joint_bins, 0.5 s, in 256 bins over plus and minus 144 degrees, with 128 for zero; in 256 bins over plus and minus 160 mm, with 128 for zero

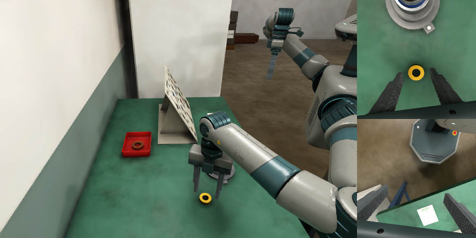R joints 118 38 -68 130 -47 103 -78, 339 -155 273, 0 0 -100, 0 100 0, 128. L joints 118 86 -111 118 94 -94 126, 435 515 47, 0 0 -100, -100 -7 0, 62. Torso joints 605. Base. Camera 321 998 616, 36 -78 -51, -90 -43 1

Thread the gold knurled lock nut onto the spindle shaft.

128 128 128 128 128 128 128 255 126 128 127 128 126 131 128 123 128 128 128 128
